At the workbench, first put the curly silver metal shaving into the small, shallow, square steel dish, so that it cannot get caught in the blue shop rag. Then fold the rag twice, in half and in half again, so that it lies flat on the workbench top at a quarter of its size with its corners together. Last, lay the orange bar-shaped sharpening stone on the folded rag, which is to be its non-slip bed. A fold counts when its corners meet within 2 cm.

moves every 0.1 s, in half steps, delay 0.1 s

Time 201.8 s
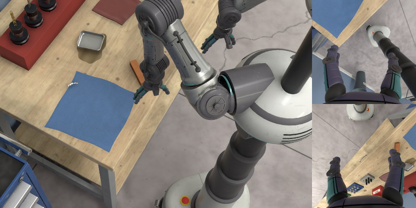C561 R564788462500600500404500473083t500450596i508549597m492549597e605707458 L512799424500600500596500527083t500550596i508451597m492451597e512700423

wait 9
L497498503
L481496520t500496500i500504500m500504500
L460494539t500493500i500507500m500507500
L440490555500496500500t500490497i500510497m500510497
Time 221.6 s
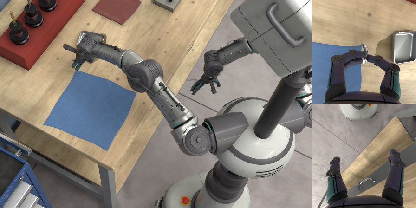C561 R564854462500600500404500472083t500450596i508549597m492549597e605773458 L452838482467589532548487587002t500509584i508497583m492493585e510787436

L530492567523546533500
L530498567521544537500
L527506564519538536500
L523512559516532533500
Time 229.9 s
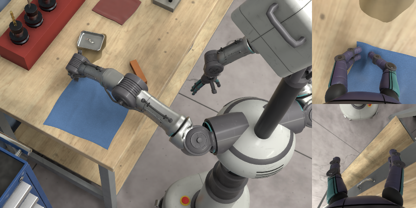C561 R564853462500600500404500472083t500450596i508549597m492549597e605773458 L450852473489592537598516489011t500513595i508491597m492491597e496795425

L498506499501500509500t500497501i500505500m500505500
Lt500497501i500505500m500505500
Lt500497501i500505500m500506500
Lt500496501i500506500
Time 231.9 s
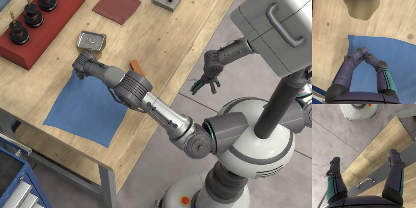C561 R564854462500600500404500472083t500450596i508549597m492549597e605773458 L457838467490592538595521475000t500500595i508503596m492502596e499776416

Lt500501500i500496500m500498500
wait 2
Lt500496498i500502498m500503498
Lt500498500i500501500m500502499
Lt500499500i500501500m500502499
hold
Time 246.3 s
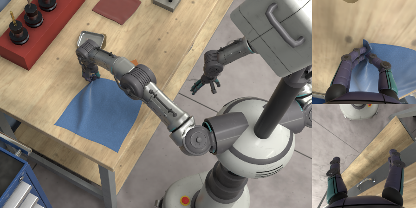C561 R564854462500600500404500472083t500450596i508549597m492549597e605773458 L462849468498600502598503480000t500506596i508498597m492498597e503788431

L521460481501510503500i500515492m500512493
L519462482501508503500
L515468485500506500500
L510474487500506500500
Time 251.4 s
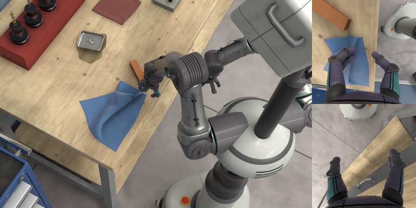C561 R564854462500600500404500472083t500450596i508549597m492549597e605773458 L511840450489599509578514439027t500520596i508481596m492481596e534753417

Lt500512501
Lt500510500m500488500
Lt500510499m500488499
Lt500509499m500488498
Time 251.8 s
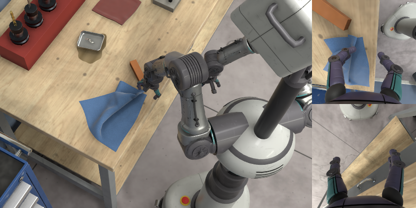C561 R564854462500600500404500472083t500450596i508549597m492549597e605773458 L511840450489599509578514439047t500533596i508481596m492467597e534753417

Lt500507500m500488498
Lt500505500m500490498
Lt500504500m500493499
Lt500504500m500495499
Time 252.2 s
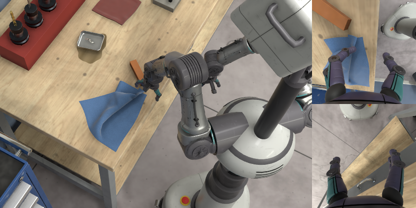C561 R564854462500600500404500472083t500450596i508549597m492549597e605773458 L511840450489599509578514439062t500541596i508481596m492455595e534753417

Lt500504500m500495499
Lt500504499m500496499
Lt500505499m500496499
Lm500496499
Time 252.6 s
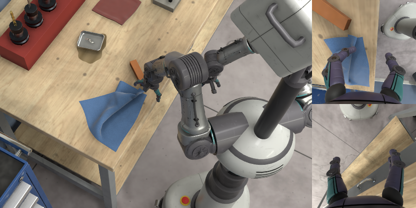C561 R564854462500600500404500472083t500450596i508549597m492549597e605773458 L511840450489599509578514439069t500546595i508481596m492450594e534753417

L493500506492502503500t500503499
L487502514485502505500t500503499m500497499
L485506520478502506500t500503499m500497499
L484508523475502509500m500497499
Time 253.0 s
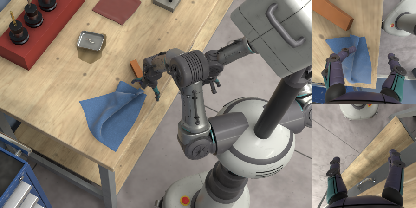C561 R564854462500600500404500472083t500450596i508549597m492549597e605773458 L509841453486599499577510437075t500550594i508481596m492446593e536756423

L484514523472502510500t500502499m500497499
L484518522472502510500t500502499m500497499
L486520518474502511500m500497499
L489522515479502509500m500497499
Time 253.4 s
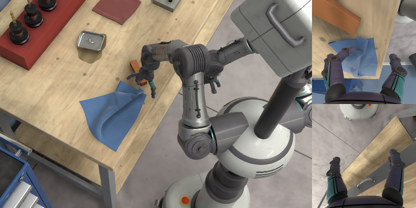C561 R564854462500600500404500472083t500450596i508549597m492549597e605773458 L505844457478595478575502434080t500552593i508481596m492442592e539765434

L493520510488500503500t500501500m500497498
L495518507495500502500t500501500m500496498
L497510503t500501500
Lt500502499
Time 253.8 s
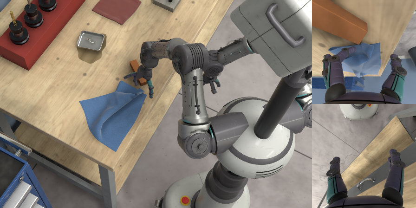C561 R564854462500600500404500472083t500450596i508549597m492549597e605773458 L504848459476593473575500434083t500554593i508481596m492438590e538769438

Lt500502499
Lt500503499
L501502498m500500499
L503510497t500502499
L507516494t500503498m500499499
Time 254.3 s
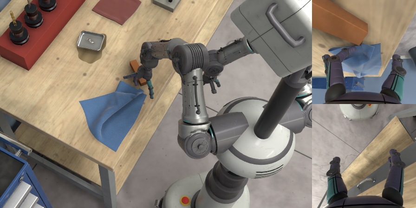C561 R564854462500600500404500472083t500450596i508549597m492549597e605773458 L504849459476593473575500434083t500557592i508481596m492438590e538770438

L507516494t500503498m500497497
L506510496
L506504496
L507502494
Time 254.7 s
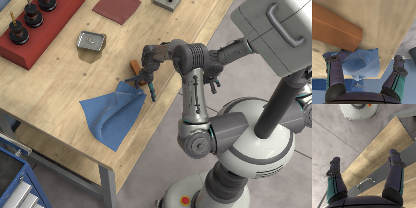C561 R564854462500600500404500472083t500450596i508549597m492549597e605773458 L506851458476593473575500434083t500560590i508480596m492438590e539771439

L507500494
L504500495501500498500
L504496495
L504494495
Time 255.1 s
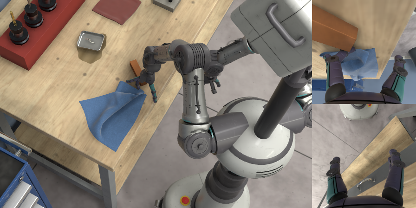C561 R564854462500600500404500472083t500450596i508549597m492549597e605773458 L507851457477594473575500434083t500560590i508480596m492438590e540770438

L503492497
L503490497
L506490496t500501500
L507490494
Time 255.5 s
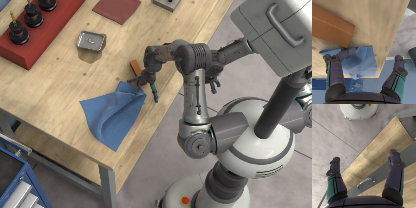C561 R564854462500600500404500472083t500450596i508549597m492549597e605773458 L508849456477594473575500434083t500561590i508481596m492438590e541768437

L508492491
L511494489
L512498488
L515500485
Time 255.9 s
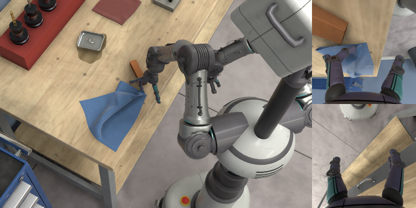C561 R564854462500600500404500472083t500450596i508549597m492549597e605773458 L510848454477594473575500434083t500561590i508481596m492437590e542767436

L519502482
L519500482
L515488485
L511478489
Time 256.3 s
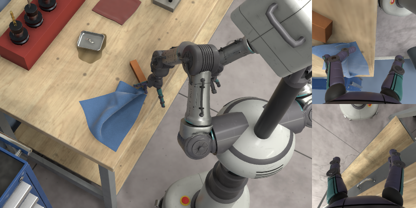C561 R564854462500600500404500472083t500450596i508549597m492549597e605773458 L514847450477594473575500434083t500561590i508481596m492437589e546764434

L505484493
hold
L500498500
hold
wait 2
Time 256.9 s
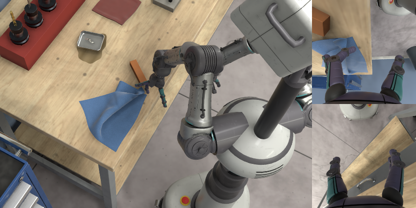C561 R564854462500600500404500472083t500450596i508549597m492549597e605773458 L514845449477594473575500434083t500561590i508481596m492437589e546763432

L499496502502498496500t500486506i500502500m500517507
L497492503504494491500t500482506m500521507
L494490504505492487500t500481504m500522505e464488487
L491490507506492485500t500486501m500514501
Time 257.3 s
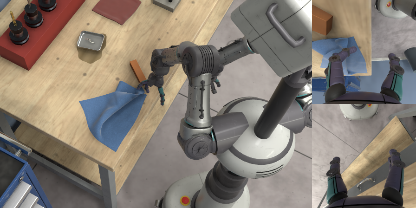C561 R564854462500600500404500472083t500450596i508549597m492549597e605773458 L514844450483595475577497437064t500544596i508482596m492456596e542761431

L487490510506492485500t500490500m500511500
L485492509507492483500t500492500m500511500
L487496510507490483500t500492500m500511500
L487498510507490483500t500490500m500512500
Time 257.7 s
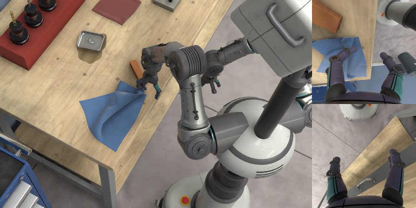C561 R564854462500600500404500472083t500450596i508549597m492549597e605773458 L511843452497598479581490442045t500533596i508483596m492470596e533761428

L486498512507492483500t500489500m500512500
L486498512504492484500t500490500m500505500
L485500509504490484500t500495500m500505500
L487502510505490483500t500495500m500504500
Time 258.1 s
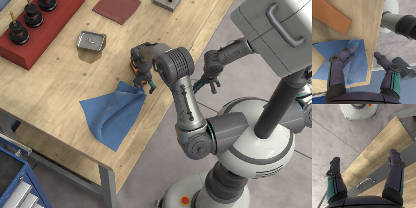C561 R564854462500600500404500472083t500450596i508549597m492549597e605773458 L508842455510598484583483447029t500522596i508483596m492479597e525762427

L486502512504492484500t500497499i500503500m500503500
L486504512503494488500t500491498i500507499m500506499
L486508512503496493500t500499500i500500501m500501500
L486512513t500500501
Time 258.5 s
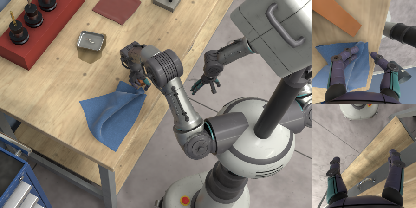C561 R564854462500600500404500472083t500450596i508549597m492549597e605773458 L506843457520597487583476450020t500516595i508486596m492484596e519765426

L489514511i500496501
L494512504i500498500
L497506501
hold
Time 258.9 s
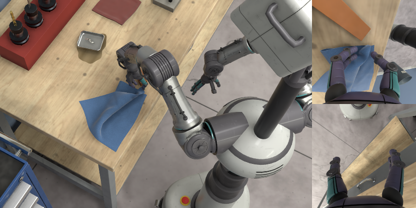C561 R564854462500600500404500472083t500450596i508549597m492549597e605773458 L503846459520597488584476450023t500518596i508483597m492483596e517768428

hold
L503502499498510499500
L504506500498522499500
L506508500498526499500
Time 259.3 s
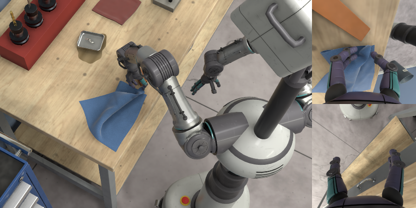C561 R564854462500600500404500472083t500450596i508549597m492549597e605773458 L504847459520597485579475444023t500518596i508483597m492483596e517769429

L506506500498524499500
L504506500499524497500
L501506498499524497500
L502506496499524497500
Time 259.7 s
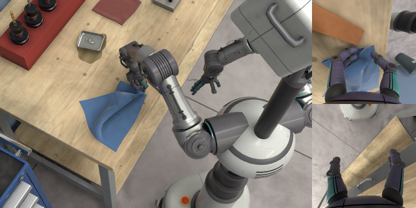C561 R564854462500600500404500472083t500450596i508549597m492549597e605773458 L505848459518596481567474431023t500518596i508483597m492483596e517770430

L503506497499522497500
L504504495498514499500
L505504493
L507502494
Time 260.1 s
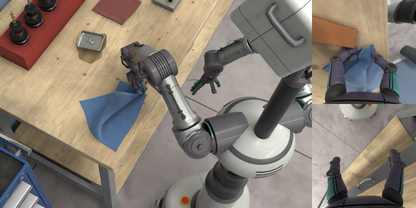C561 R564854462500600500404500472083t500450596i508549597m492549597e605773458 L505850458517596478559472424023t500518596i508483597m492483596e517771431

L508500492
L506498492
L506496492
hold
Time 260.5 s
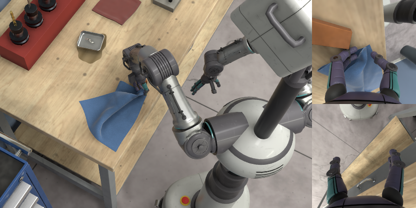C561 R564854462500600500404500472083t500450596i508549597m492549597e605773458 L507849456517596478559472424023t500518596i508483597m492483596e517769430

hold
hold
L503500499504500502500t500496500i500504500m500503501
L503500499507502505500t500494500i500506500m500504501
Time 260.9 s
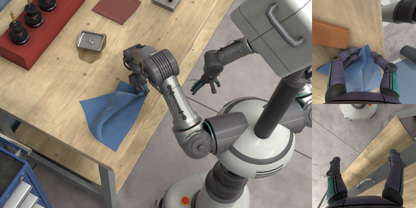C561 R564854462500600500404500472083t500450596i508549597m492549597e605773458 L507849456516596479559473424022t500517596i508484597m492483597e517769429

L502500501508502506500t500494500m500505500
L502500501508502506500t500494500i500506500m500506500
L502500501508502506500t500494500i500506500m500506500
L502500501508504506500t500494500i500506500m500506500
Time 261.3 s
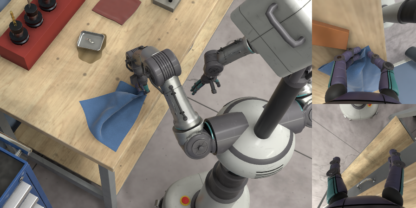C561 R564854462500600500404500472083t500450596i508549597m492549597e605773458 L507850456512598485559481421008t500509596i508491597m492489597e519767428

L502500501t500494500i500506500m500506500
L503500499502500501500t500494500i500506500m500506500
Lt500494499i500506499m500506499
L500500500t500494499i500507499m500507499
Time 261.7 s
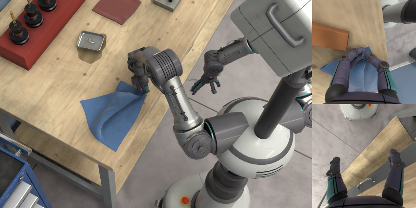C561 R564854462500600500404500472083t500450596i508549597m492549597e605773458 L508850456510599487558484420000t500504597i508496598m492495598e519766428

Lt500494499i500507499m500507499
Lt500496498i500504498m500503498
Lt500489495i500509496m500508496
Lt500484491i500513493m500513494
Lt500482489i500515492m500514493
hold
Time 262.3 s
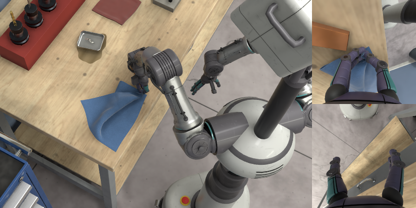C561 R564854462500600500404500472083t500450596i508549597m492549597e605773458 L508850456510599487558484420000t500502597i508498598m492498597e519766428

Lt500483490
L498494499501498503500
L490482502506492507500
L482468506509484508500
L471454507513476510500
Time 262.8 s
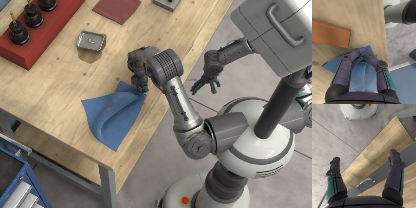C561 R564854462500600500404500472083t500450596i508549597m492549597e605773458 L506847457507599490562488423000t500502597i508498598m492498597e520764426

L462444512514472513500
L461440514511470511500
L459440515507468509500
L456444516502466505500
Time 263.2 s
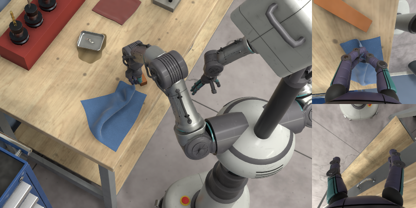C561 R564854462500600500404500472083t500450596i508549597m492549597e605773458 L498835460500600500578500437000t500502597i508498598m492498597e523759422

L453452519502468501500
L445466522501474498500
L441486523499480497500
L442516523
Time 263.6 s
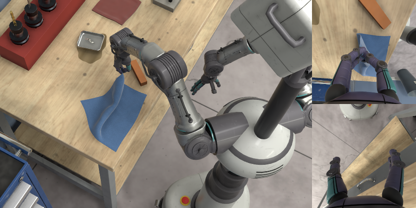C561 R564854462500600500404500472083t500450596i508549597m492549597e605773458 L486826464499600501590501456000t500502597i508498598m492498597e518764425

L457542519500496500500
L483556508500492504500
L513554499502484510500
L544540488506474516500
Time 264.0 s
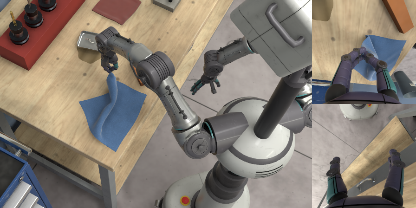C561 R564854462500600500404500472083t500450596i508549597m492549597e605773458 L479835467498600500593502463000t500502597i508498598m492498597e515770429

L562528481507466520500
L567522474506464522500
L566520472504466521500
L560520471501470522500
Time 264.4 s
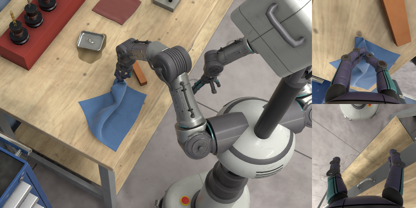C561 R564854462500600500404500473083t500450596i508549597m492549597e605773458 L493842463482598502598518487000t500502597i508498598m492498597e532764432

L552520474501474522500
L542518479500480520500
L529512484499486513500
L513506490500494506500
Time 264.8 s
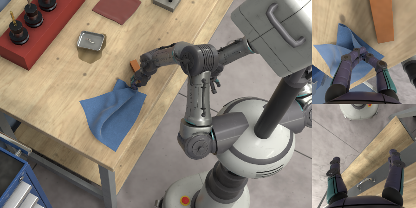C561 R564854462500600500404500472083t500450596i508549597m492549597e605773458 L503846458467594498594533505000t500502597i508498598m492498597e548765435

L503502497
hold
hold
L500498500
L503500497e494496498
